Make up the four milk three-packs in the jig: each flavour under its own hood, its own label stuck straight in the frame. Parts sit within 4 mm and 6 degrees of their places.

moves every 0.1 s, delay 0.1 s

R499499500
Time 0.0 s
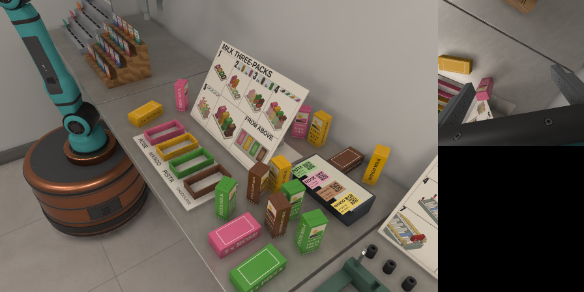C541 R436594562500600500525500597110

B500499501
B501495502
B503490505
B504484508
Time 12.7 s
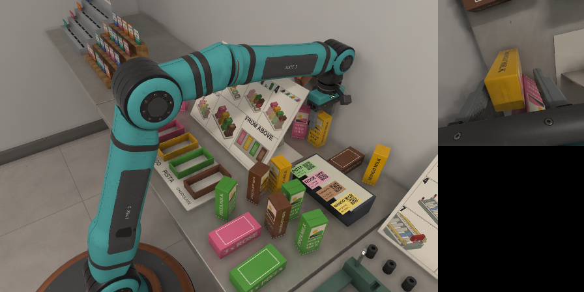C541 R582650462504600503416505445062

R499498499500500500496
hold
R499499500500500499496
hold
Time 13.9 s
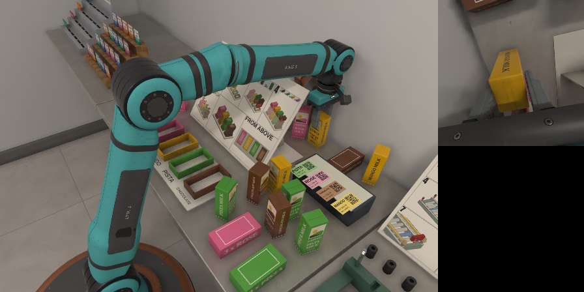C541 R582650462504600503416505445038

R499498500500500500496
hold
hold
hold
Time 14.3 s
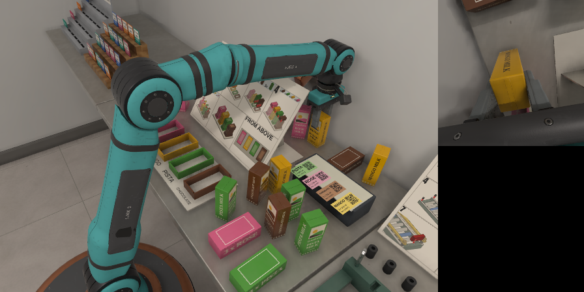C541 R582650462504600503416505445038

hold
R499490499
R498481499
R498470499
R497462498
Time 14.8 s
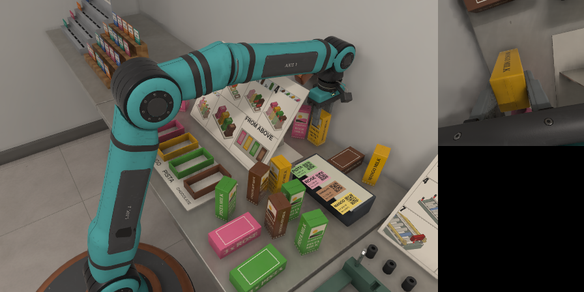C541 R582647462504600503416505445038

R495454499
R493448499
R490442500
R487439500499500501500
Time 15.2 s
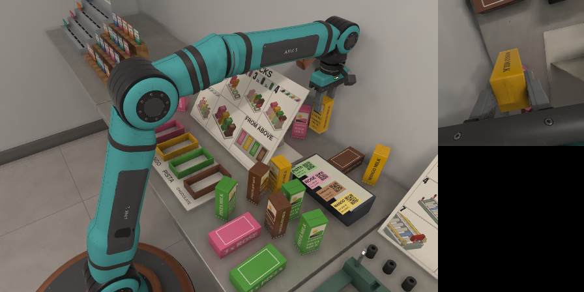C541 R580632462504600503416505445038

R485436501
R484435502
R483435502499500501500
R483436501499499501500
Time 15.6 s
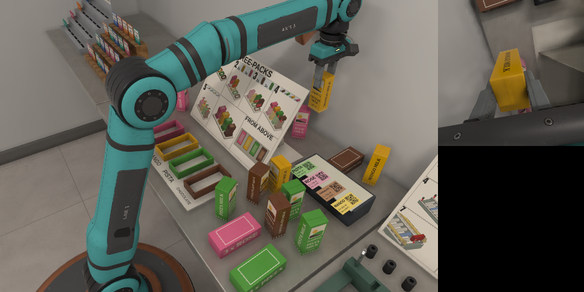C541 R575611462503600502416504445038

R481437501499499502500
R478438501
R471441502499500502500
R464447501
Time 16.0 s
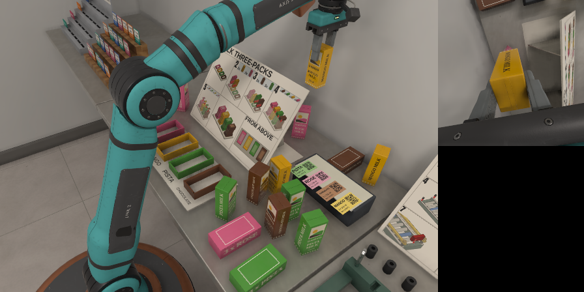C541 R569590463502600501417502445038

R454456500499500501500
R447466498
R440477497
R437487496
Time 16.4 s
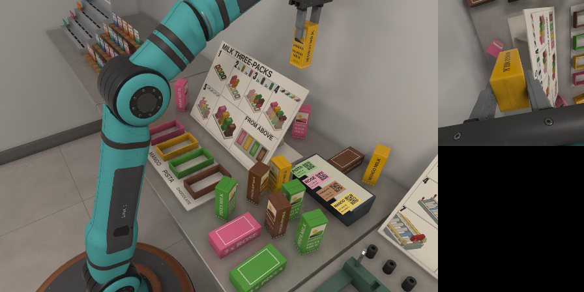C541 R554576463501600500417501445038

R436495496
R435500497
R436502498
R436504498
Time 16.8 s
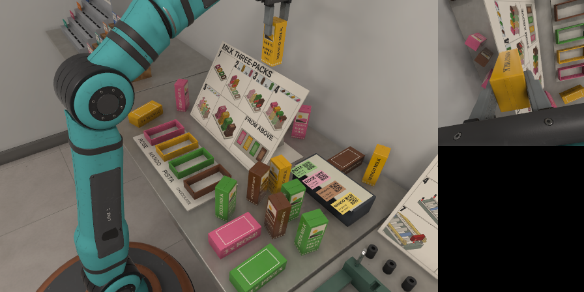C541 R533575462501600500417501445038

R436506496
R436509495
R438515495
R441521495
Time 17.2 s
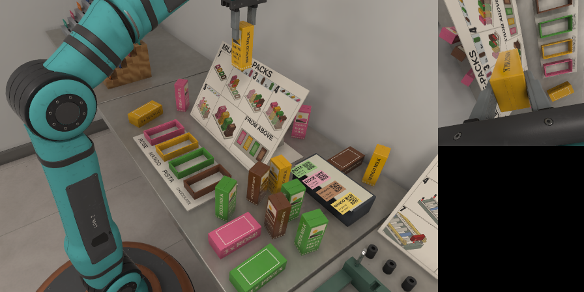C541 R511578461501600500417501445038

R445528495
R449533494500500501500
R453539495
R457544496
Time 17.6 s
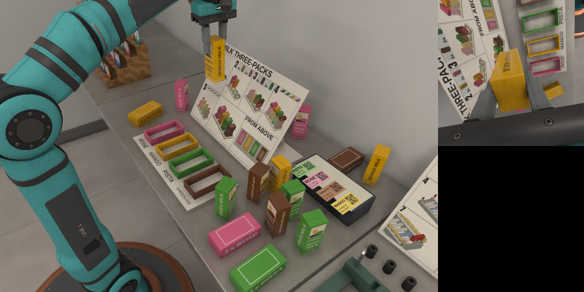C541 R493588459501600500417500445038

R462549496
R468552496
R471553496
R473553497
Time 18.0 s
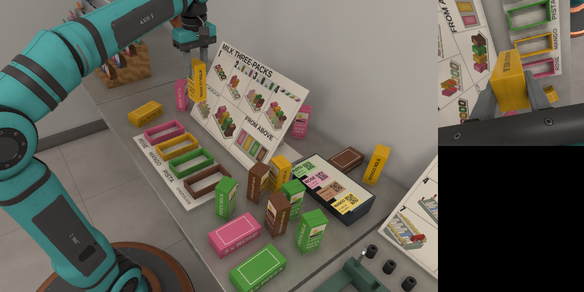C541 R481605458500600500417500445038

R476550497
R479546497
R485541497
R489537498
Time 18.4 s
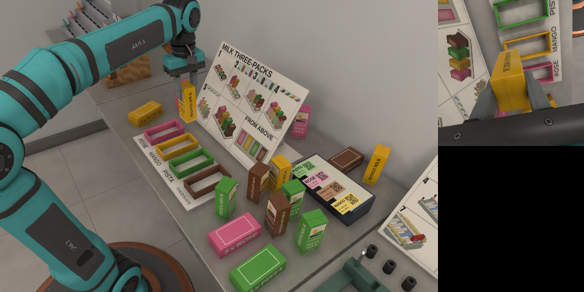C541 R473622458500600500417500445038

R494532498
R497528499
R499522499
R500516498
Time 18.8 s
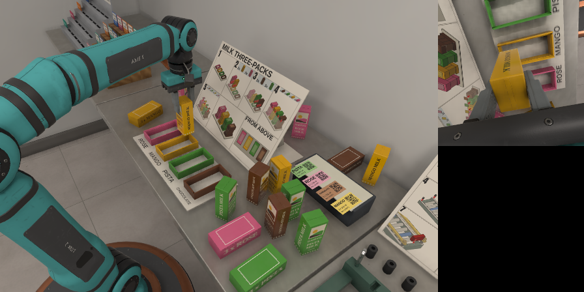C541 R471634457500600500417500445038

R500509498
hold
hold
hold
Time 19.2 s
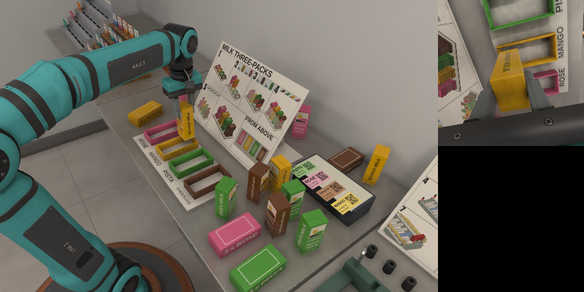C541 R471637457500600500417500445038

R499499500
R499501499
R499504499
R499505499
R499506499
R499506499
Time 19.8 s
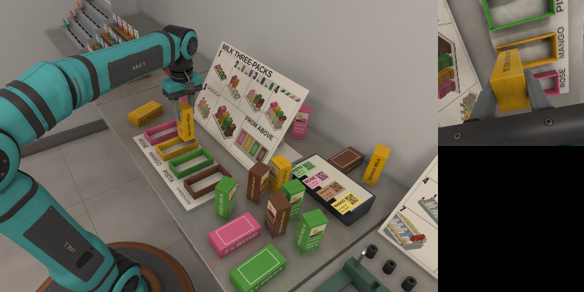C541 R471639457500600500417500445038

R499506499
R499505499
R499505499
R500506499
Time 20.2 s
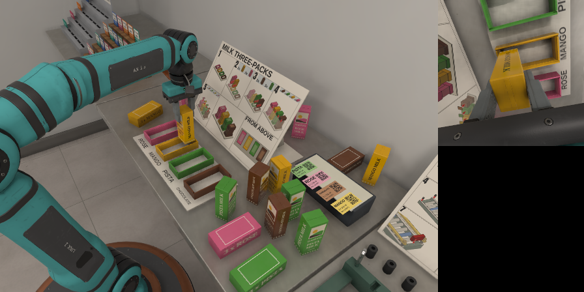C541 R471641457500600500417500445038

R500506499
R500506499
R499506500
R499506500
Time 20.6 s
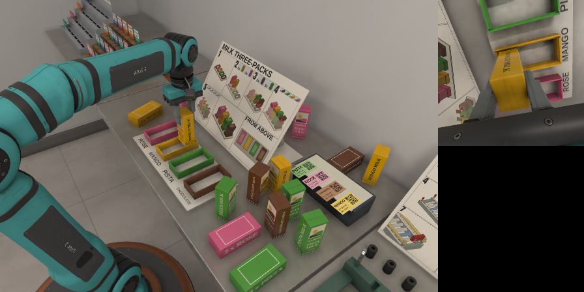C541 R471644457500600500417500445038

R499505500
R499505500
R499505500
R499506500
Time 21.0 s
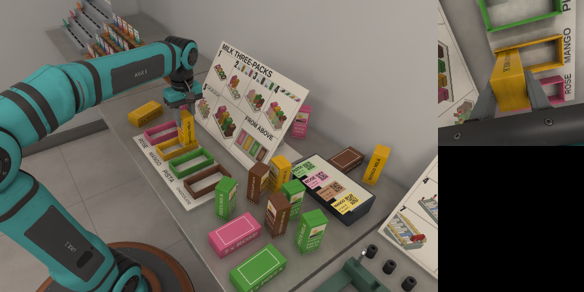C541 R471646457500600499417500444038

R499505499
R499503499
R499498499500500500500
R499498500500500500500
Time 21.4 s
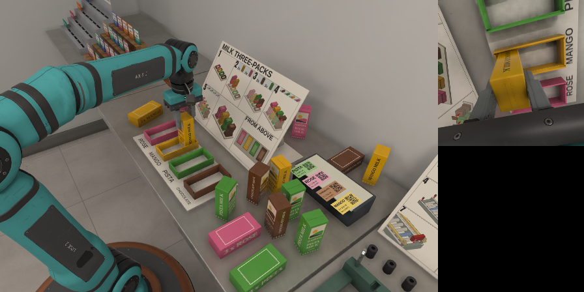C541 R471648457500600500417500444038

hold
hold
hold
hold
R500498500501500500526
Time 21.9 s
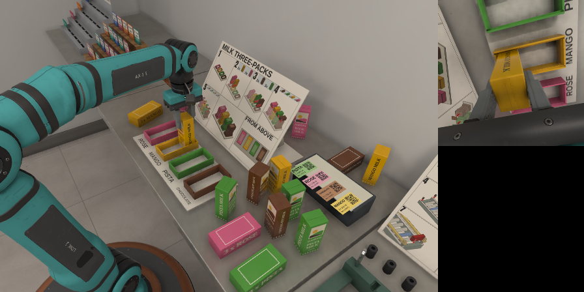C541 R471648457500600499417500444038

R500499500
hold
R499500499
hold
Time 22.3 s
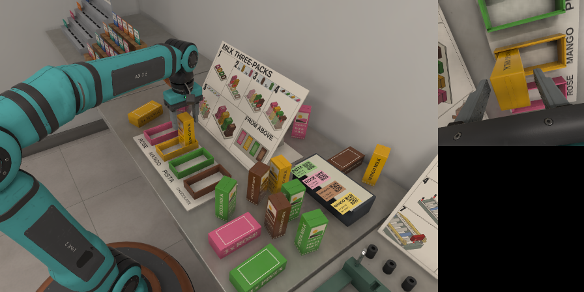C541 R471648457500600500417500444064

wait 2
R499493499
R499485500
R499475500
R499468499
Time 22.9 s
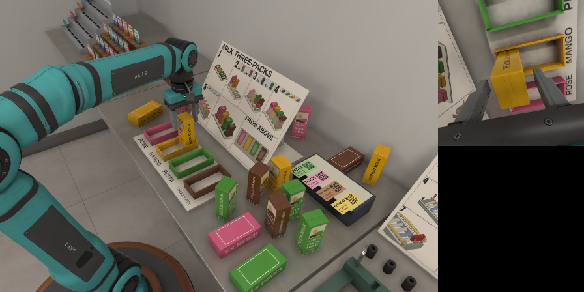C541 R471646457500600500417500444064

R502460497
R505455494500498500500
R517458488498495499500
R531468480497491498500
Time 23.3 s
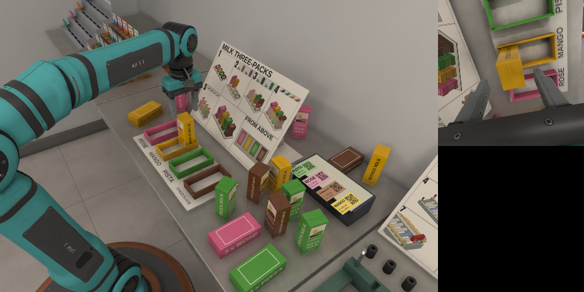C541 R472634457500600500417500444064

R544481473496488497500
R551492469495487496500
R553497467495486496500
R554501466495485495500
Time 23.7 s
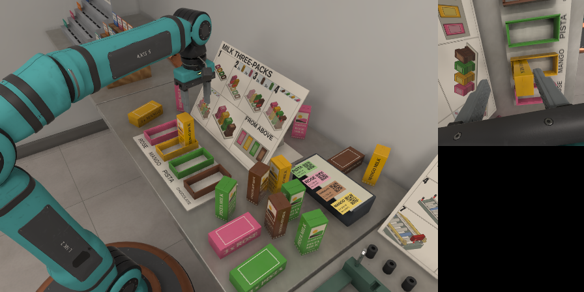C541 R484626449503600497424500435064

R554501465496485495500
R553502465496485495500
R554503466496485495500
R555504466496485494500
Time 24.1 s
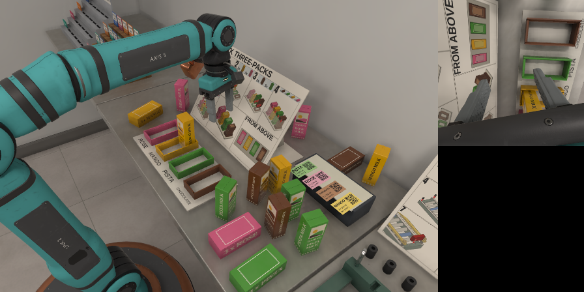C541 R502626438508599494437500422064

R555504466496485494500
R554503465496486493500
R554502465496486493500
R555501465497485493500
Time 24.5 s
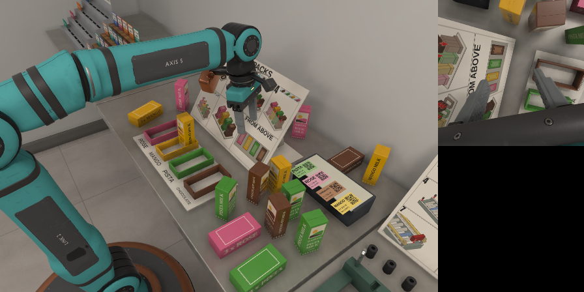C541 R521628427515598492451500413064

R555501466497485494500
R556500466498485494500
R556500468498487494500
R557500470498488493500
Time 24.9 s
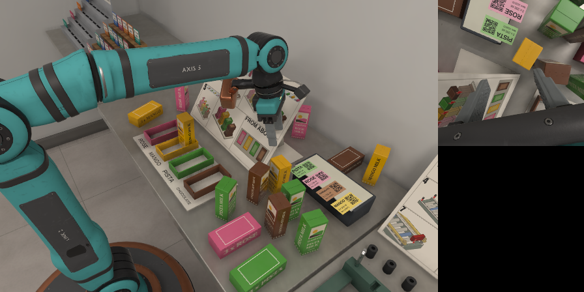C541 R539629416523597492467500406064

R558500474498489493500
R559500479498490494500
R560499483499492495500
R561500487499495495500
